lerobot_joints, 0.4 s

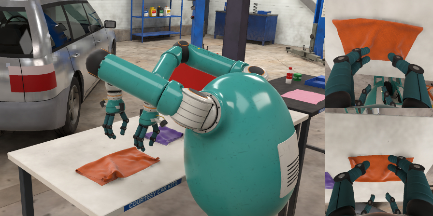R joints 115 23 -88 110 94 -73 24, 307 87 134, 10 1 -99, 6 100 2, 40, tips 0 -29 146, 12 28 147, -12 28 147. L joints 116 42 -106 89 -62 71 -34, 467 74 135, -10 3 -99, -7 -100 -2, 40, tips 0 29 146, 12 -28 147, -12 -28 146. Torso joints 475. Base. Camera -511 1162 717, 54 -78 -30, -81 -58 4
{"right_j1.pos": 115.4, "right_j2.pos": 22.8, "right_j3.pos": -88.2, "right_j4.pos": 110.3, "right_j5.pos": 94.3, "right_j6.pos": -72.8, "right_j7.pos": 24.0, "right_grip.pos": 32, "right_thumb_x.pos": 0.0, "right_thumb_y.pos": -29.3, "right_thumb_z.pos": 145.6, "right_index_x.pos": 11.5, "right_index_y.pos": 28.5, "right_index_z.pos": 146.6, "right_middle_x.pos": -11.5, "right_middle_y.pos": 27.9, "right_middle_z.pos": 146.6, "left_j1.pos": 115.6, "left_j2.pos": 41.7, "left_j3.pos": -105.6, "left_j4.pos": 88.5, "left_j5.pos": -62.5, "left_j6.pos": 70.7, "left_j7.pos": -34.0, "left_grip.pos": 32, "left_thumb_x.pos": 0.0, "left_thumb_y.pos": 29.3, "left_thumb_z.pos": 145.6, "left_index_x.pos": 11.5, "left_index_y.pos": -28.2, "left_index_z.pos": 146.8, "left_middle_x.pos": -11.5, "left_middle_y.pos": -27.8, "left_middle_z.pos": 146.3, "t1.pos": 475.4, "forward.pos": 0.0, "left.pos": 0.0, "turn_left.pos": 0.0}

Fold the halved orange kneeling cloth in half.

{"right_j1.pos": 115.4, "right_j2.pos": 22.9, "right_j3.pos": -88.2, "right_j4.pos": 110.6, "right_j5.pos": 94.3, "right_j6.pos": -72.8, "right_j7.pos": 24.1, "right_grip.pos": 32, "right_thumb_x.pos": 0.0, "right_thumb_y.pos": -29.5, "right_thumb_z.pos": 145.7, "right_index_x.pos": 11.5, "right_index_y.pos": 28.8, "right_index_z.pos": 146.8, "right_middle_x.pos": -11.5, "right_middle_y.pos": 28.5, "right_middle_z.pos": 146.4, "left_j1.pos": 115.6, "left_j2.pos": 41.6, "left_j3.pos": -105.6, "left_j4.pos": 88.7, "left_j5.pos": -62.5, "left_j6.pos": 70.7, "left_j7.pos": -33.8, "left_grip.pos": 32, "left_thumb_x.pos": 0.0, "left_thumb_y.pos": 29.4, "left_thumb_z.pos": 145.6, "left_index_x.pos": 11.5, "left_index_y.pos": -28.4, "left_index_z.pos": 146.9, "left_middle_x.pos": -11.5, "left_middle_y.pos": -27.9, "left_middle_z.pos": 146.2, "t1.pos": 475.4, "forward.pos": 43.5, "left.pos": 48.8, "turn_left.pos": -5.6}
